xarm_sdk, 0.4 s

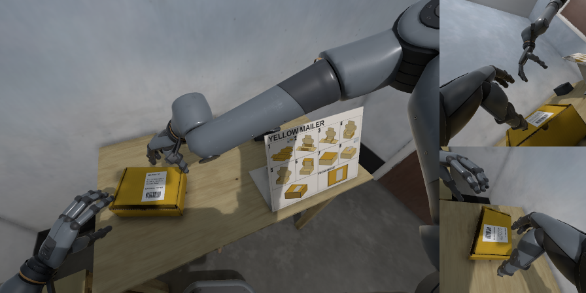R 443 135 240, -2 -5 -100, 44 90 -5, 88, tips 17 -6 123, 28 99 125, 6 99 125, -17 99 122. L 318 296 187, 73 -47 -50, -47 19 -86, 89, tips 16 6 123, 28 -99 125, 6 -99 125, -17 -99 121. Base. Head -2 49. Camera 128 -2 670, 66 -2 -75, -3 -100 0
right.set_servo_cartesian([442.6, 134.9, 240.2, -176.9, 0.0, 153.9])
right.set_gripper_position(780)
right.move_thumb(16.9, -5.7, 123.5)
right.move_index(28.3, 98.7, 124.7)
right.move_middle(5.6, 99.1, 124.8)
right.move_ring(-17.3, 99.3, 121.5)
left.set_servo_cartesian([318.2, 295.9, 186.8, -119.8, -4.5, -119.8])
left.set_gripper_position(787)
left.move_thumb(16.3, 6.2, 123.2)
left.move_index(28.4, -99.3, 124.6)
left.move_middle(5.6, -99.2, 124.5)
left.move_ring(-17.3, -98.8, 120.8)
base.move(0.0, 0.0, 0.0)
head.move(-1.6, 48.8)

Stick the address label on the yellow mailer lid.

finish()
